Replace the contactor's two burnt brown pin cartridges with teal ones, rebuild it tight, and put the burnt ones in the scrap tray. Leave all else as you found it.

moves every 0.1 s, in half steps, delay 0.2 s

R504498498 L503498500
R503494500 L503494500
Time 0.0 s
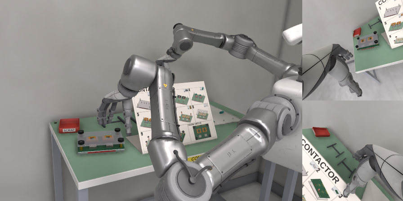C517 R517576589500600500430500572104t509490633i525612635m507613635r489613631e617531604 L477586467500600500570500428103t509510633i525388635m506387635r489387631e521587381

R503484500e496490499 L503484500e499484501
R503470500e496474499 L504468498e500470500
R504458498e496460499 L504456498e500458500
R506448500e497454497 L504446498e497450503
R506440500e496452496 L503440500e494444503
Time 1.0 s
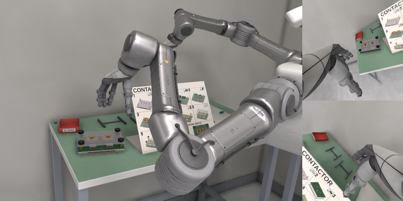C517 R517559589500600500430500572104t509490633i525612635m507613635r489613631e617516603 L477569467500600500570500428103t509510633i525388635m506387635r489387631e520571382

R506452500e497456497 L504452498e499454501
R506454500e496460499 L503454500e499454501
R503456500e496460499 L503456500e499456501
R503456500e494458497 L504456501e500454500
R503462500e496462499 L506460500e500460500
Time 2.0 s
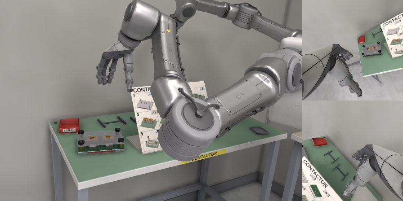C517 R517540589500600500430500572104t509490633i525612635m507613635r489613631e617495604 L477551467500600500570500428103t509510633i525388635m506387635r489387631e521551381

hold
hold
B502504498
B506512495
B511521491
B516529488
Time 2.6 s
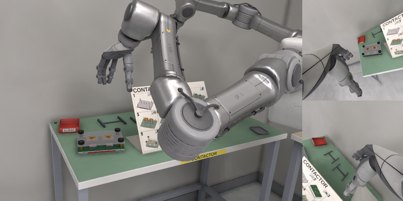C517 R517540589500600500430500572104t509490633i525612635m507613635r489613631e616495604 L477550467500600500570500428103t509510633i525388635m506387635r489387631e520551382

B520536484
B524543481
B527549478
B530554477
B532558475
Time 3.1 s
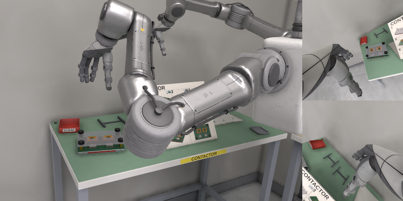C517 R505540591500600500434500575104t509490633i525612635m507613635r489613631e605495600 L459550470500600500566500425103t509510633i525388635m506387635r489387631e498551383

B534561474
B535562473
L503498500 B535562473
R507498500 B534561473
B533559474
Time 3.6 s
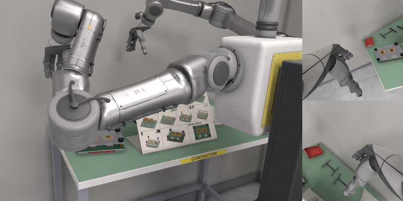C517 R483540595500600500441500581104t509490633i525612635m507613635r489613631e584495595 L426551479500600500559500419103t509510633i525388635m506387635r489387631e458551388

B531555476
B528550478
B524544480
B520537484
B517531487
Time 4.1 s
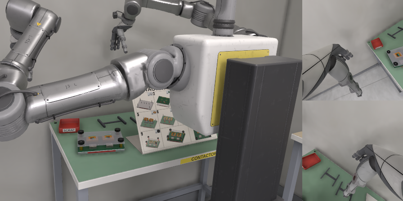C517 R463540600500600500448500585104t509490633i525612635m507613635r489613631e563495592 L397551489500600500552500415103t509510633i525388635m506387635r489387631e418551398

B512522490
B507513494
hold
hold
hold
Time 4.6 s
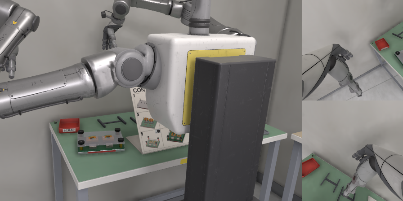C517 R452540604500600500452500588104t509490633i525612635m507613635r489613631e553495592 L380551497500600500548500412103t509510633i525388635m506387635r489387631e400551403

hold
hold
hold
hold
hold
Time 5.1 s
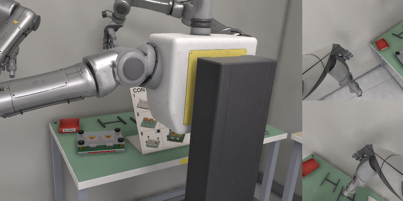C517 R452540604500600500452500588104t509490633i525612635m507613635r489613631e552495591 L380550497500600500548500412103t509510633i525388635m506387635r489387631e399551403

hold
hold
hold
E510512
E529536
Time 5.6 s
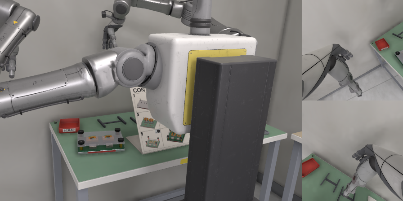C517 R452540604500600500452500588104t509490633i525612635m507613635r489613631e552495591 L380550497500600500548500412103t509510633i525388635m506387635r489387631e399551403

E550563
E560575
E551564
hold
hold
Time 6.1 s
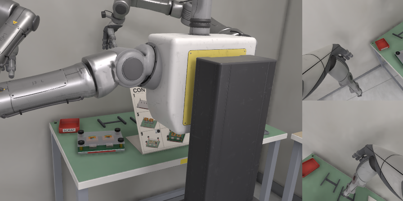C517 R452540604500600500452500588104t509490633i525612635m507613635r489613631e552495591 L380550497500600500548500412103t509510633i525388635m506387635r489387631e399551403

hold
hold
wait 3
Lm500501500
Li497500500m499516499r500509501
Li494500500m498543486r499540495
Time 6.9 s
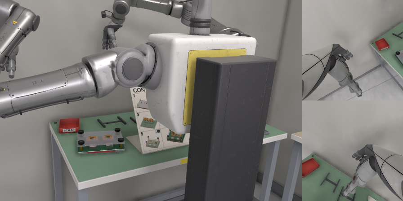C517 R452540604500600500452500588104t509490633i525612635m507613635r489613631e552495591 L380550497500600500548500412103t509510633i525388635m506387635r489387631e399551403

Li493500500m500558462r500566467
Li494500500m501545450r500556446
Lm502521461r502527452
Li499500500r501505475
Lr501500490
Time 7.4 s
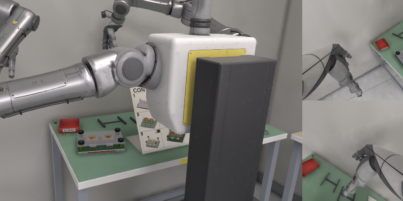C517 R452540604500600500452500588104t509490633i525612635m507613635r489613631e552495591 L380550497500600500548500412074t509510633i517388634m506451591r488456589e399551403

Lr500499494
Lm500500499
Rm500499500 Lr500500499
Ri497500500m499484499r500491501
Ri494500500m498457486r499460495
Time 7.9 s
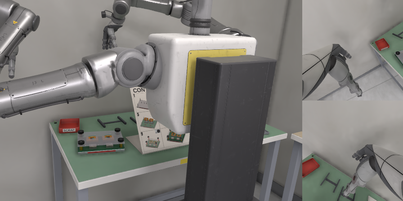C517 R452540604500600500452500588104t509490633i525612635m507613635r489613631e552495591 L380550497500600500548500412073t509510633i516388634m506453580r489456571e399551403

Ri493500499m499442461r500434467
Ri494500499m501454449r500444446
Rm502479462r502473452
Rm501495483r501496473
Rm501499495r501500490
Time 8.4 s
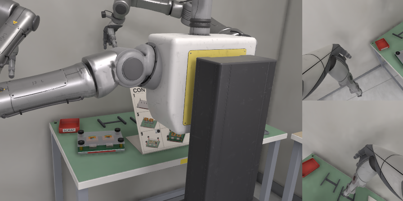C517 R452540604500600500452500588074t509490633i517612634m506549590r488544589e552495591 L380550497500600500548500412073t509510633i516388634m506453580r489457572e399551403

Rm500500498r500500495
hold
hold
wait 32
R504506493500510500500t500503501i500493502 L510506501500508500500t501497501i500501501
R504518487500522500500t501507501i500490502 L519516506500518500500t501493501i500505501
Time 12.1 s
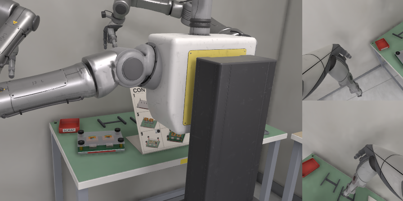C517 R452540604500600500452500588074t509490633i516612634m507547580r489543572e552495591 L380550497500600500548500412073t509510633i516388634m506453580r489457572e399551403

R502532477500538500500t501510501i500488501 L527528512500528500500t502490501i500507501
R502542472500550500500t502510500i500489500 L535538516500538500500t502490500i500509501
R502554466500562500500t501509500i500490500 L543548518500548500500t502491500i500510500
R502560463501570499500t501509500i500490500 L549556521500556500500t502491500i500510500
R501564460501574499500t501510500i500489500 L552558524501558499500t502490500i500510500
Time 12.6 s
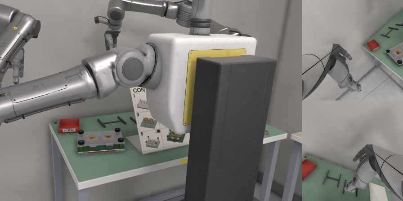C517 R452548600500600499480501598054t511502634i516597635m507547580r489543572e546495589 L386557500500600499527499404057t511498634i517398636m506453580r489457572e400555404

R501564460501574499500t501509500i500489500e418520453 L550560525501558499500t502490500i500510500
R503564459501572499500t501509500i500489500e420508445 L552560524501558499500t502490500i500511500
R503562459501572499500t501509500i500495500e421506438 L553558525501560499500t502490500i500511500
R503560459500572500500t501508500i500496500e423518439 L552558524501560499500t501492500i499506500
R503562462500574500500t500503500e429530442 L553558525500560500500t501494500i500505500
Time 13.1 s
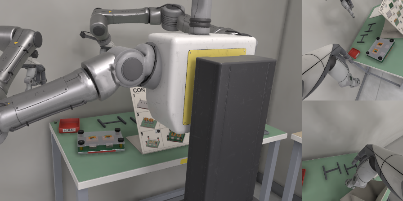C517 R452565590500600500543500590032t513515634i516580636m507547580r489543572e527499579 L398573506500600499475499403034t513484634i517415636m506453580r489457572e402564407

R502562463500574500500t500511498i502483497m500500499r500501498e439550451 L552558524500558500500t500499500i500504500
R503564462500572500500t500499500i500499500m500499500r500501500e446562458 L553558525501558499500t500499500
R504562460499572499500t500501500m500500501e452576464 L550558525501558499500t500489498i501514497m500500499r500500499
R504562460499572501500t500499501m500500501r500500501e462582473 L552558524500558500500t500499500i500501500m500500501r500500499
R501564460499572501500t500501500 L552558524500558500500m500500501r500499500
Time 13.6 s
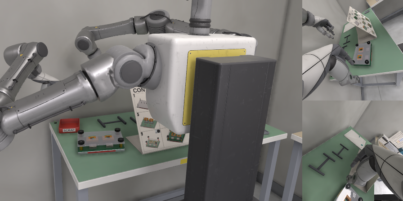C517 R451581580500600501589500545020t514524634i517572635m507547580r489544571e512508567 L411589513500600500429500429023t514477634i517422636m506453580r489457572e400570417

R503564462500570500500 L552556524501556499500m500500501r500500501
R504558463500566500500 L546552521501552499500
R504550466499558501500 L540544518500544500500e508530556
R505536474499544501500 L532532513501534501500e509524546
R505524483499530501500 L522520509501524501500
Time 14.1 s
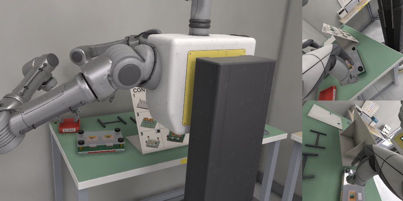C517 R451596571500600500599500490022t514524634i516577636m507547581r489544571e506528562 L421603519500600500405500467022t514476634i517423636m507453581r489457572e400578431

R507512490 L513510504
R505504494500506500500 L507502501500504500500
hold
hold
L501498499
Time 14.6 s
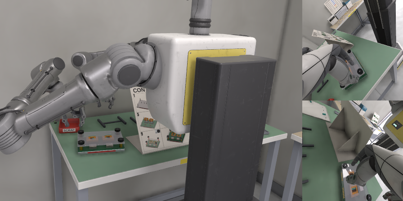C517 R451602568500600500594500466022t514524634i516577636m507547581r489544571e506534562 L426608521500600500401500486022t514476634i517423636m507453581r489457572e401582438

hold
R507496498
R510496498 L504496498
R510496498
L504496498
hold
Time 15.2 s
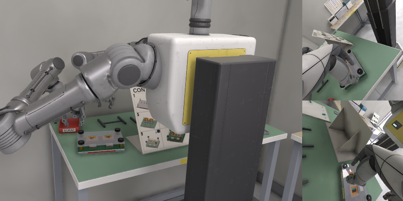C517 R451602568500600500594500466022t514524634i516577636m507547581r489544571e506534562 L426608521500600500401500486022t514476634i517423636m507453581r489457572e401582438

hold
R514508494500504500500 L506506500500504500500e497498506
R525522488500508500500 L511516502500510500500e495494509
R543544483499518501500 L520530508500518500500e494492519
R556562478499524501500 L526542510500526500500e500504527
R563572476499528501500 L527550509500528500500
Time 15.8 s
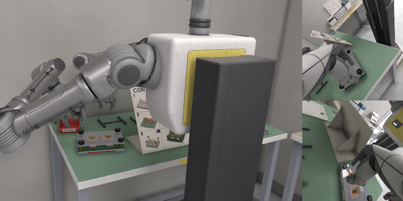C517 R453604566500600500593500463022t514524634i516577636m507547581r489544571e509534565 L427610521500600500401500489022t514476634i517423636m507453581r489457572e400581439

R559572475500526500500 L526550508501524501500
R542558482500520500500 L516540504501518501500
R525540488499512499500 L510528501
R514520494 L504512498500504500500
R506506497 L504504498
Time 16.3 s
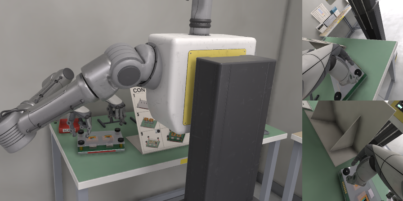C517 R466621561500600501583501445022t514524634i516577636m507547581r489544571e521543577 L432622523500600500400500510022t514476634i517423636m507453581r489457572e402584444

R503500500499500501500 L503498500
hold
hold
hold
hold
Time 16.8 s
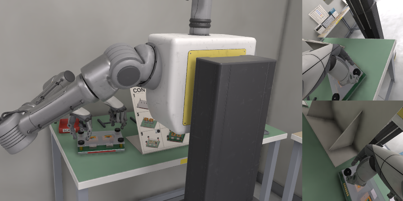C517 R467624561500600500582500443022t514524634i516577636m507547581r489544571e522545578 L432624523500600500401500512022t514476634i517423636m507453581r489457572e402585445

R501498499
hold
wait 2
R503506500 L503506503
R503514500 L500516506
R501520499 L502522504
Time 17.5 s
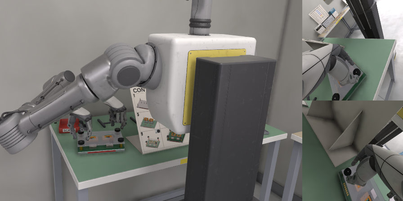C517 R467624561500600500582500443022t514524634i516577636m507547581r489544571e522545578 L432624523500600500401500512022t514476634i517423636m507453581r489457572e402585445

R501518499 L501522501
R503510500 L501514499
R504502498
hold
hold
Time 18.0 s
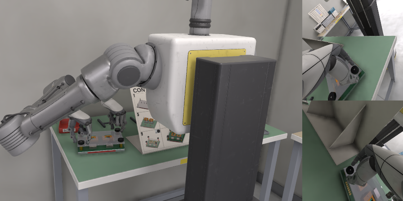C517 R467628561500600500582500443022t514524634i516577636m507547581r489544571e521548576 L432629524500600500401500511022t514476634i517423636m507453581r489457572e404587445

Rt500502500i500497500 Lt500497500i499502500
Rt501505500i500494500 Lt501494500i500506500
Ri500494500 Li500506500
Rt501505500i500494500 Lt501495500i500506500
Rt501504500i500494500 Lt501496500i500506500
Rt501504500i500496499 Lt501496500i500506500
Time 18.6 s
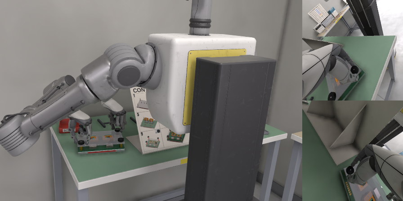C517 R467628561500600500582500443016t515527634i517573636m507547581r489544571e521548576 L432629524500600500401500512015t515471634i517427636m507453580r489457572e404587445

Rt500501500i500496499 Lt500499500i500503499
Rt500507498i501491497m500500498r500500498 Lt500493498i501509497m500500498r500500498
Rt501512497i502485496m500500496r500500497 Lt501486496i502514495m500500496r500500497
Rt501515496i503483495r500500497 Lt502483494i503518494r500500497
R503498500500492500500t501515496i503483495m500500496r500500497 L503498500500492500500t501483495m500500497r500500497
R504498501501454501500t501517495i503482494m500500497r500500497 L504498498500454500500t501483495m500500497r500500497
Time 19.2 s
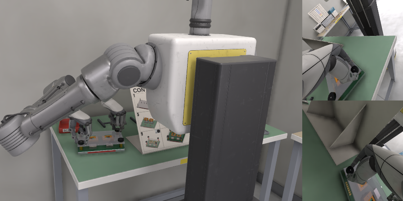C517 R467628561500600500582500443012t515530634i516569636m507547580r489544570e521548576 L432629524500600500401500512011t515469634i516431636m507453579r489457571e404587445

R504498501503412500500t501516495m500500497r500500497 L504496498500412503500t501483495m500500497r500500497e526524423
R504498501503386500500t501516495m500500497r500501497 L503496497501388501500t501483495m500500497r500500497
R504498501501382499500t501515495m500500497r500501497 L503498497501382501500t501483495m500500497r500499497
R503498503501380499500t501515496m500500497r500501497 L504498498503380500500t501483495m500500497r500499497e571554415
R503496503503388500500t501515496m500500497r500501497 L504496498503388500500t501483495m500500497r500499497
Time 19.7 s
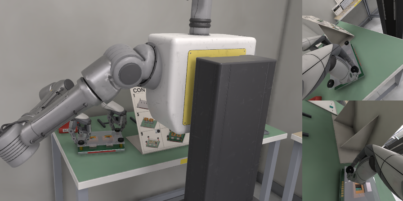C517 R467629561500600500598500480010t516532634i516569635m507547574r489544565e515542572 L432629524499600499404499471010t515469634i517432635m507453574r489457566e408591433

R501496501501428501500t501516496m500500497 L504496498503428500500t501483495m500500497
R501498501500472500500t501516495m500501497r500501498 L504496498501472501500t501483495m500499497r500499498
Rt501516495r500501499 Lt501483495
Rt501516495m500501499 Lt501483495r500498499
Rt500516495 Lt501482495
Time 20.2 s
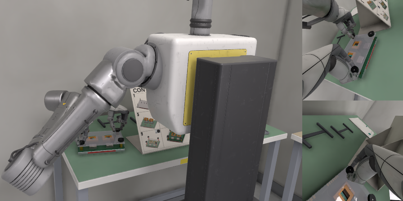C517 R467628561499600500580500560010t515531634i516569635m507547569r489546561e513532570 L432629524500600500458500409010t515469634i517432635m507453569r489455562e422602419

Rt500516495 Lt501483495
Rt500515495 Lt501483495
Rt500515495 L506496500t502483495
Rt500516496 Lt502483495
Rt500516496 Lt502482495
Rt500515496 Lt502482495
Rt500515495 Lt502482495
R503498500t500516495 Lt502482495
Rt500516495 Lt502482495
Rt500516496 Lt502482495
Rt500516496 Lt502482495
R503498500t500516496 Lt502482495
Rt500516495 Lt502482495
Rt500516495 Lt502482495
Rt500516495 Lt502482495
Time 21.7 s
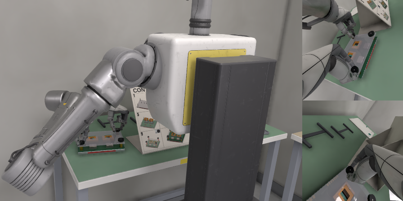C517 R467629561500600500580500560011t515531634i516568635m507548568r489547560e513532570 L432629524500600500458500409011t515469634i517432635m507452568r489453560e422602419

Rt500511497i502487496 Lt501487497i501512497
Rt500503499i501496499 Lt500496499i500503499
Rt500499500i500501500 Lt500501500i500499500
hold
Ri500501500 Li500499500
Rt500499500 Lt500500499i500499500
Rt500497500i500503500 Lt499503500i500497500
Rt499493500i500508500m500500502r500499504 Lt499507500i500493500m500500502r500502503
Rt499492500i500509500m500500507r500497507 Lt499508500i500491500m500501508r500503507
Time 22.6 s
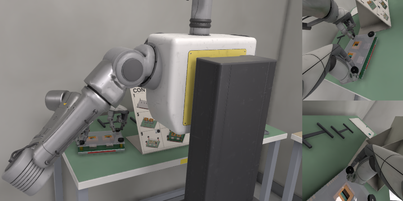C517 R467629561500600500580500560014t515529634i516571636m507548568r489547560e513532570 L432629524500600500458500409014t515472634i517430636m507452568r489453560e422602419

Rt499495500i500506500r500497507 Lt499504500m500501509r500503507
Rm500500507r500499506 Lm500501508r500501506
Rm499499505r500500504 Lm500500505r500500504
R500498497m499499505r500500503 L501498496r500500503
R488496492t500501500m500500502 L492496485i499500500r500500502
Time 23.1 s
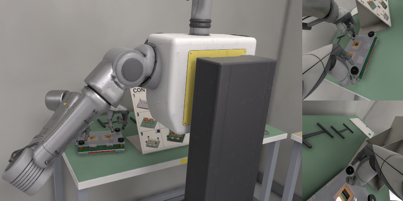C517 R467629561500600500580500560027t514521634i516580636m507548575r489543568e513532570 L432629524500600500458500409025t514479634i517421636m507453577r489457568e422602419

R474494490m500500502 L484496477
R467494494 L477496478
R469496501e485524481 L471498484
R469498498i500494499e492530485 L471498484
R473500491i501491499e491534483 L477498478i501508499
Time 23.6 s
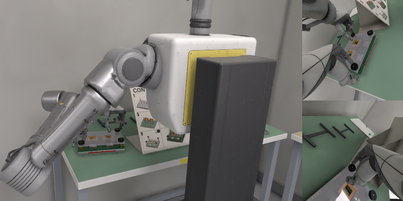C517 R463628560500600500580500560028t514522634i516585636m507547580r489543571e510533567 L429628521500600500458500409027t514478634i516416636m507453580r489456571e421599415

R482500478i501490499e492528485 L490498472i502509499
R493498469i500490499e491522486 L505498469i502509499
R506498467e501522496 L520498472i502508499
R519498471e510524507 L530498482
R530500482i499502500 L538500494m500500501
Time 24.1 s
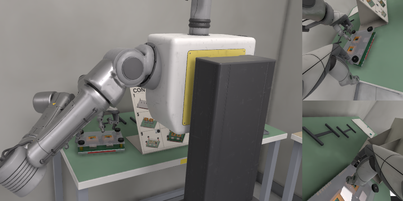C517 R456628558500600500580500560025t514522634i517579635m507547580r489543571e508539564 L424628517500600500458500409026t514478634i515419635m507453580r489456571e421596409

R535502489i500504500 L537498504i499497501
R533500500i499506501e510490515 L532500513i499494501
R530498509i499508501 L523498522i499491502
R523498519i499509502 L512498528i499490501
R515500528i499510501 L501498528i498490501
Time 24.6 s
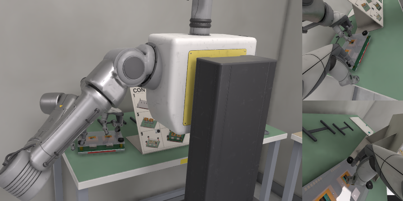C517 R462628553499600500579500561022t514522634i517573634m507547580r489543571e511541567 L432628514500600500458500409022t514478634i517427634m507453580r489456571e424598408

R501500531i500508501 L487498526i498491501
R488498530 L475498518i498495500
R477498519i500499500 L470498505i500501500
R472496510i500496500 L470498494i500504500e494494497
R472496498i500495500e485514478 L474498484i501505500
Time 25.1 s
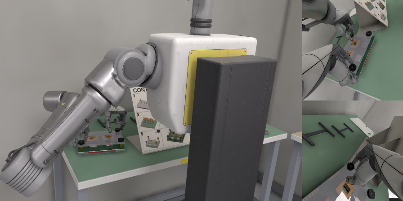C517 R464628559500600500580500560028t514522634i516585636m507547580r489543571e513540570 L431628521500600500458500409028t514478634i516415636m507453580r489456571e422599415

R476496488i501492499 L481496477i501507499
R482498478i501490499 L493498472i501508499
R492498471i500489499 L505498472i502509499
R506498467i499491499 L519498474i502508499
R519498468i498494499 L532498480
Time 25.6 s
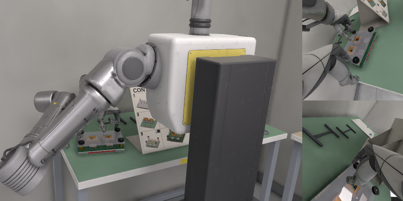C517 R457628559500600500580500560028t514522634i517584636m507547580r489543571e510542565 L424628518500600500458500409027t514478634i515417636m507453580r489456571e421597411

R530498476i499500500 L541498491
R534498487i500503500 L540498504i500498501
R533500500500500500500i500505501 L532500516i500496501
R529500510i499506501e512490517 L523500522i499493501
R523500519i499508501 L511498526i499492501
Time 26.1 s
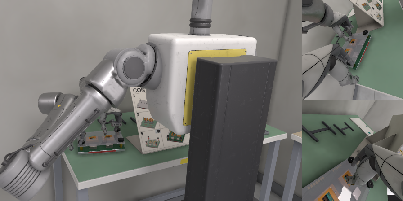C517 R460628553500600500579500561022t514522634i517574635m507547580r489543571e510542566 L430628514499600500458500409022t514478634i517427634m507453580r489456571e424598408

R515500528i499510501 L500496527i498491501
R501500531i500509501 L488496524i498492501
R487498532i500505501 L475498518i498494501
R475498521 L466500507500498500500i499498500
R472496510i500498500 L467498494i500501500
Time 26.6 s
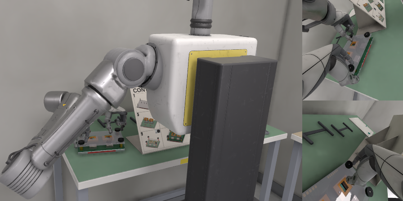C517 R465628557500600500580500561027t514522634i515584636m507547580r489543571e513540570 L433628520500600500458500409026t514478634i517418636m507453580r489456571e422600414

R473496497i501496500e485514478 L475496483
R476496488i501494499 L484496477i500504499e501490482
R484498479i501491499 L495498473i501507499e506496479
R492498471i500490499 L505498472i501507499
R505498469i499491499 L519498474i502508500
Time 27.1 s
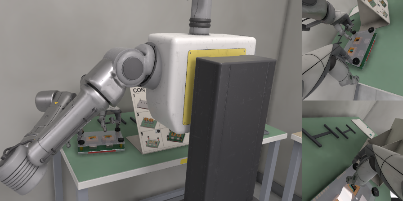C517 R458628560500600500580500560029t514522634i517587636m507547580r489543571e510542566 L425628519500600500458500409028t514478634i515414636m507453580r489456571e420597412

R519498468i498494499 L532498480i502507500
R532496475i498499500 L542498490
R536496487 L543498504i501499500
R535500500i499503501e510492515 L535500516i501497501
R530500512i499504500e510490515 L524498525i500495501
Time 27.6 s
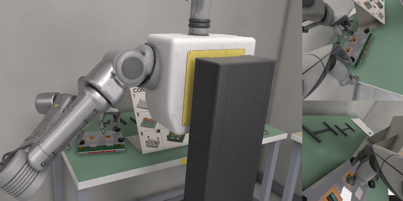C517 R459628553500600501579500561023t514522634i517575635m507547580r489543571e510542565 L428628513500600500459500409023t514478634i516426635m507453580r489456571e423597407

R522500520i499507501 L511498526i499492501
R514500526i499508501 L500498527i498491501
R500500530i500509501 L488498524i498491501
R486500530 L475498521i498492501
R475498524 L466498510i498497500
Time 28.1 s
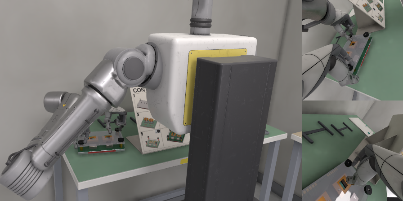C517 R465628555500600500580500561023t514522634i516575635m507547580r489543571e513540570 L433628517500600500458500409022t514478634i518426635m507453580r489456571e423600413

R471498511i501498500 L466498496
R470496497i501496500e485514478 L474498481i500503499
R475496485i501495500 L482496475i500504499
R485496478i500493500 L495496473i501506499e505496480
R493498472i500491499 L506496473i501508500
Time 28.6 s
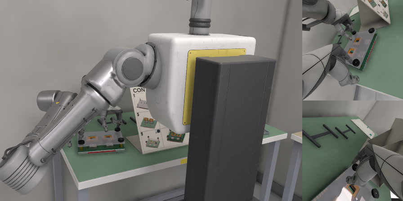C517 R459628561500600500580500561029t514522634i516586636m507547580r489543571e511541567 L426628520500600500458500409028t514478634i515415636m507453580r489456571e420597413

R506498470i499492499 L520498475i502508500
R516498468i498493499 L528498482i502506500
R516496480 L526498489i502503500
Ri499501500
Ri500503500 Li501498501
